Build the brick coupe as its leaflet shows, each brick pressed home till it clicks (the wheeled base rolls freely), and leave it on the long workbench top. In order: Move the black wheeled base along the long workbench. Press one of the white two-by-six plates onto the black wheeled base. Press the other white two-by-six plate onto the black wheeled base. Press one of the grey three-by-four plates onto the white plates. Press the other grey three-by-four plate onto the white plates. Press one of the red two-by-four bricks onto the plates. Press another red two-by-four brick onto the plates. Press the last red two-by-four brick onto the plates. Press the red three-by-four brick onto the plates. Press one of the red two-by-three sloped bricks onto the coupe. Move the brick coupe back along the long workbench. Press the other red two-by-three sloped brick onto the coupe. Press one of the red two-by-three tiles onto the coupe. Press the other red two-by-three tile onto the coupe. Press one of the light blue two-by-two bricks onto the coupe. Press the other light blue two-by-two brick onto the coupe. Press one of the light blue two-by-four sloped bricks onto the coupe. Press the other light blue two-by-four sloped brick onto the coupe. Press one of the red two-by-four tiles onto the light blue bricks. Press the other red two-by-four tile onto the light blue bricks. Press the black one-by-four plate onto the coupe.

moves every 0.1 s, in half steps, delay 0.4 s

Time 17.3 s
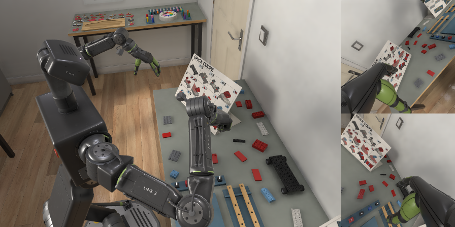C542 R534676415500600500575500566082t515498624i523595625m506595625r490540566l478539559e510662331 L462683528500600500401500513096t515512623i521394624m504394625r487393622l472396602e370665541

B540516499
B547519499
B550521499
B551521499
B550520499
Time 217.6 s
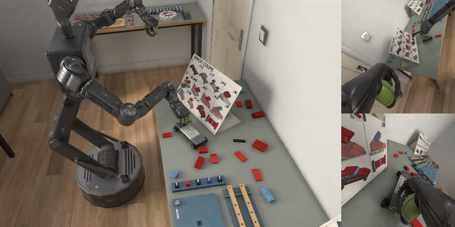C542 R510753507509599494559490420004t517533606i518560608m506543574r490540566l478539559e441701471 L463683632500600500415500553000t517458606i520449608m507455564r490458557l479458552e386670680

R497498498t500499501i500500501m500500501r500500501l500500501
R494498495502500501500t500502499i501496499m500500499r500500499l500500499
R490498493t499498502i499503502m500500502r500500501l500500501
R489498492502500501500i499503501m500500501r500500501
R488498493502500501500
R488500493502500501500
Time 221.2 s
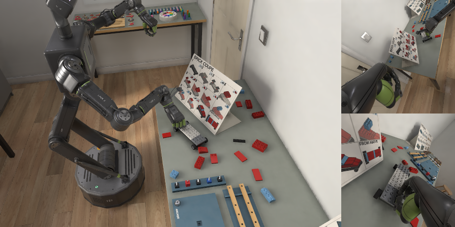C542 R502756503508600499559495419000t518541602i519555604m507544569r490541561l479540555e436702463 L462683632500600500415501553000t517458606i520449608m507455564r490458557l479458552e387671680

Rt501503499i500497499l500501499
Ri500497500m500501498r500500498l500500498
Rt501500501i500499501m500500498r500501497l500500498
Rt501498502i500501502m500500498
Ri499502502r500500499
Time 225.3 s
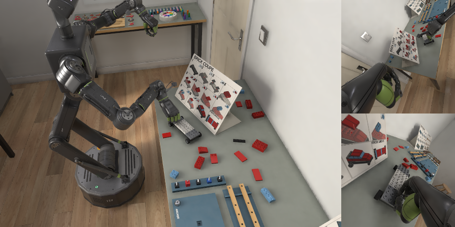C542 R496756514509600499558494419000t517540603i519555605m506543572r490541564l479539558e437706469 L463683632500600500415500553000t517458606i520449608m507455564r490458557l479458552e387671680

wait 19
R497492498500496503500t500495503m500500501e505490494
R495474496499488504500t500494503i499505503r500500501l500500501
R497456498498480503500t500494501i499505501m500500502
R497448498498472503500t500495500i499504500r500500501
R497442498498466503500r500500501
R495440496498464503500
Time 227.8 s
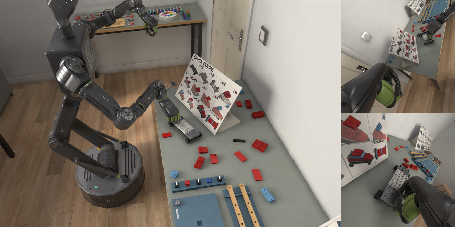C542 R495754514508600499560495420000t517537606i519557607m506543573r490541564l479539558e437705469 L463683632500600500415500553000t517458606i520449608m507455564r490458557l479458552e387671680

R494440498498464503500i500501500
R491442498496464505500e504462468
R487442498498464503500e501460468
R480444497498466503500
R468454496498466503500
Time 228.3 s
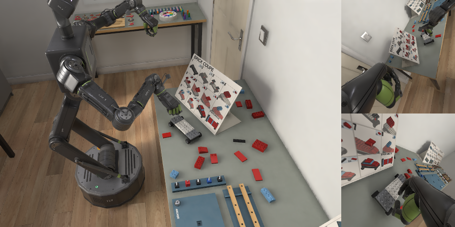C542 R494740514505600499581495441006t517531606i518562608m506543574r490540566l478539559e438698461 L463683632500600500415500553000t517458606i520449608m507455564r490458557l479458552e386670681

R458466496496464502500
R450480493496464502500
R446494492496464502500
R443506492496464502500
R444514491496466502500
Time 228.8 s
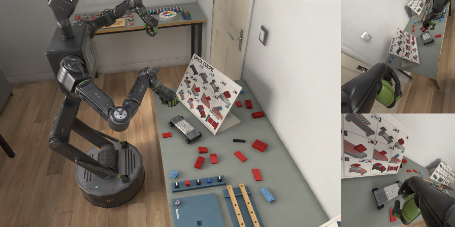C542 R489726513503600496596496472006t517531606i518562608m506543574r490540566l478539559e437689451 L463683632500600500415500553000t517458606i520449608m507455564r490458557l479458552e386670680

R449520491496468502500
R455524493496470502500
R464520495497474500500
R475512496497482500500
R487506498
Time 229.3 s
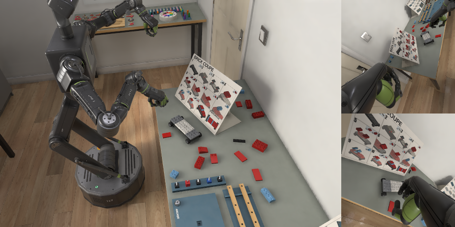C542 R474727511503600493600497506006t517531606i518562608m506543574r490540566l478539559e428685440 L463683632500600500415500553000t517458606i520449608m507455564r490458557l479458552e386670680

R496502499500498500500
hold
R498498499
hold
Rt501498504i499504505m500500503
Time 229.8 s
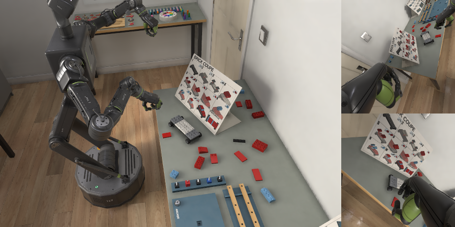C542 R467731510504599491597498523006t517531606i518562608m506543574r490540566l478539559e421683434 L463683632500600500415500553000t517458606i520449608m507455564r490458557l479458552e387670680

Rt501487514i498516515m499502519
Rt501475518i502531517m498522540
Rt499465512i505532510m499553544
Rt498472504i505521502m501553528
R498498499t497484499i505511498m502538508
Rt498493498m501517500
Ri502503499
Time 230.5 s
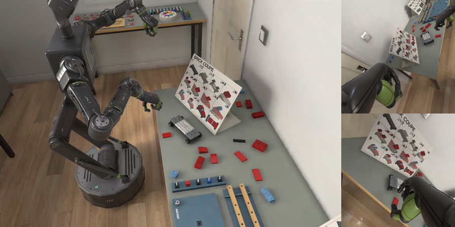C542 R467731510504599491597498523031t518518620i516581624m505547598r490540566l478539559e421683434 L463683632500600500415500553000t517458606i520449608m507455564r490458557l479458552e387670680

hold
B502498501
B505492504
B510486508
B515480511
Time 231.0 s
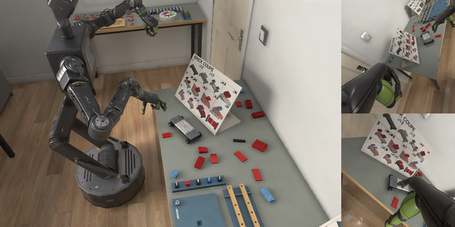C542 R468731510504599491597498523096t515489623i524602625m506605625r490540566l478539559e421683434 L463683632500600500415500553000t517458606i520449608m507455564r490458557l479458552e387670680

B520474514
B524468516
B528463519
B531459522
B534455525
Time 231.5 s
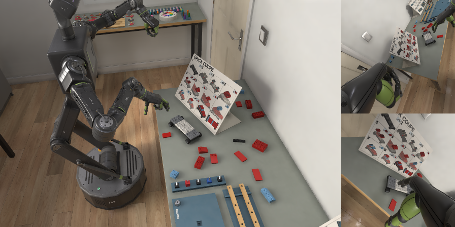C542 R473731508505599491597498525096t515488623i524605625m506606625r490540566l478539559e428683430 L465683630500600499414501551000t517458606i520449608m507455564r490458557l479458552e389671676

B537452527
B540449528
B541447529
B542446529
B543444530
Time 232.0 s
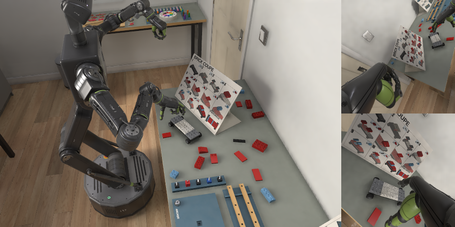C542 R495731498505599491595498532096t515488623i524605625m506606625r490540566l478539559e457683418 L478683619500600500410500544000t517458606i520449608m507455564r490458557l479458552e398671659

B543444530
B543445530
B542447529
B540449528
B537452526
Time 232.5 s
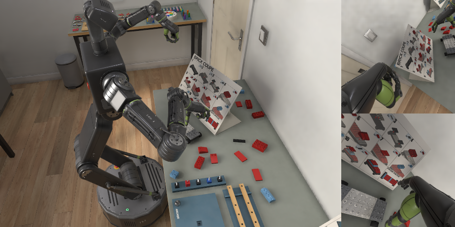C542 R528731488506599492590498543096t515488623i524605625m506606625r490540566l478539559e498683404 L497683606500600500406500534000t517458606i520449608m507455564r490458557l479458552e413671638

B534455525
B532458523
B528463520
B524468517
B520473514
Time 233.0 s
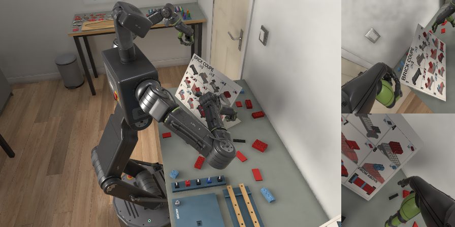C542 R561731482507600493585498552096t515488623i524605625m506606625r490540566l478539559e540683395 L518683596500600500403500523000t517458606i520449608m507455564r490458557l479458552e430670618

B516479511
B511485508
B507491505
hold
hold
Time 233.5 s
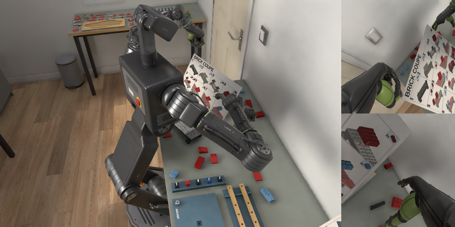C542 R583731479507600493581498559096t515488623i524605625m506606625r490540566l478539559e569683391 L532683590500600500401500516000t517458606i520449608m507455564r490458557l479458552e442670606

hold
hold
R503484500500492500500t500516502i500489501m500489500
R505468504498482499500t500517502i500487501m500488500
R509458514497476498500t500514501i500489500m500488500
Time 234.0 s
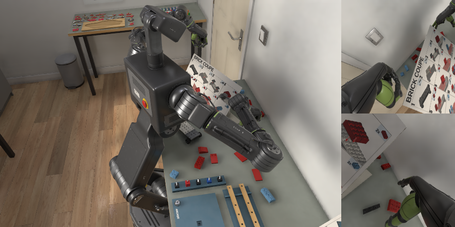C542 R588731479508600493580498560096t515488623i524605625m506606625r490540566l478539559e576683391 L535683589500600500401500514000t517458606i520449608m507455564r490458557l479458552e445670603

R515458529497470498500t500510500i500491500m500488500
R525474547497466498500t500511500i500490500m500488500
R529492557497464498500t500505500i500490500m500488500
R534508558498464496500t500503500i500497500m500495500
R535518554498464496500t500502500i500496500m500496500
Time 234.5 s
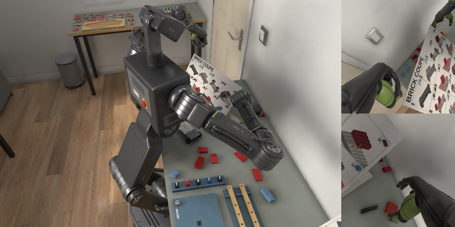C542 R589725481509599493573498569074t515504625i524592626m506594625r490540566l478539559e576680391 L535683589500600500401500515000t517458606i520449608m507455564r490458557l479458552e445670603

R531528551498464496500
R530532550499464494500i500498500
R528532549501464496500t501512498i499494499m500493498r500500498l501500499
R528532549501464496500t500503499i500497499m500498499r500499500l501500500
R528532549499464494500t500498500i500501500m500502500r500500501
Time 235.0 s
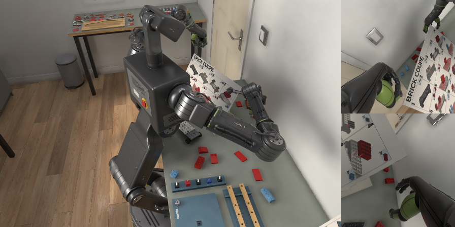C542 R598724496514599493545499589052t515513625i524581626m506580625r490540566l478539559e581681401 L535683589500600500401500514000t517458606i520449608m507455564r490458557l479458552e445670603

R530532550499464494500r500500501l500500501
R531532549501464496500e512502554
R531532546501464496500t500499500
R529530545502466494500
R524530541502468494500
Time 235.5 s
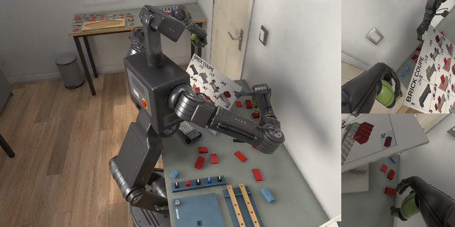C542 R606734511519598498512500599043t515518624i523576625m506576624r490540566l479539559e585685413 L535683589500600500401500514000t517458606i520449608m507455564r490458557l479458552e445670603

R515532526501478496500
R504530511500490497500
R499518502
hold
R500498497
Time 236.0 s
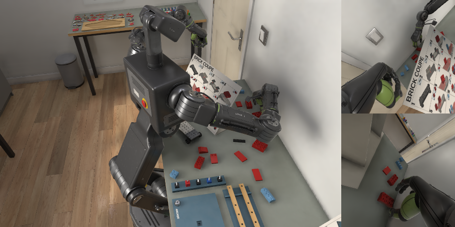C542 R614743524523597505479500598048t515515624i523578626m506578625r490540566l479539560e586687428 L535683589500600500401500514000t517458606i520449608m507455564r490458557l479458552e445670603

hold
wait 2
R504512495
R508528493502500501500
R506538495
R501540498
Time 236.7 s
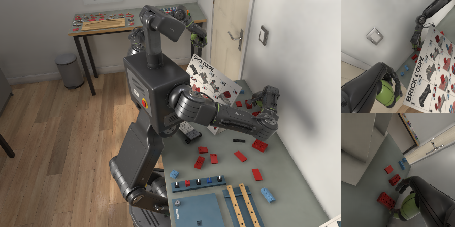C542 R615748526524597506475500597048t515515624i523578626m506578625r490540566l479539560e586689431 L534683589500600500401500514000t517458606i520449608m507455564r490458557l479458552e445670603

R498536499
R497528498
R498512499
hold
hold
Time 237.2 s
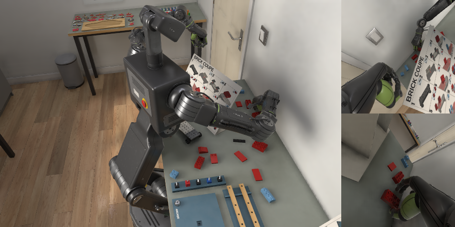C542 R617755526523597506475500597048t515515624i523578626m506578625r490540566l479539560e584693433 L535683589500600500401500514000t517458606i520449608m507455564r490458557l479458552e445670603

R498498496
hold
Rt500505500i500495500m500496500
hold
Rt500505500i500495500m500496500
Rt500504500i500494500m500496501
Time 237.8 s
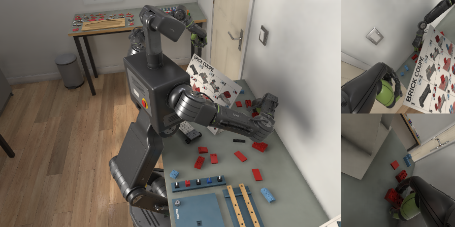C542 R617759526523597506475500597048t515515624i523578626m506578625r490540566l479539560e583695434 L534683589500600500401500515000t517458606i520449608m507455564r490458557l479458552e445670603

Rt500504500i500495500m500496501
Rt500504500i500494500m500495500
Rt500504500i500494500m500494500
Rt500501500i500497500m500494500
Rt500499500i500500499m500494500
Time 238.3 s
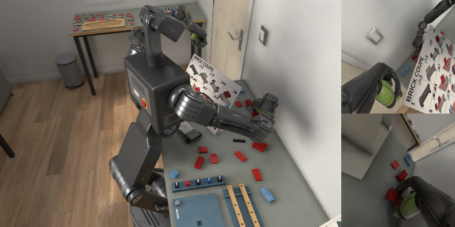C542 R616760526523597506475500597036t515521624i523572626m506573625r490540566l479539560e583695434 L534683589500600500401500514000t517458606i520449608m507455564r490458557l479458552e445670603

Rt501516496i499491497m500494497r500500499l500500499
Rt503535488i498483495m500487494r500500497l500500497
Rt505547478i497477492m499481490
Ri497477491m499480490r500500497l501500497
Ri496476491m499479490r500500497
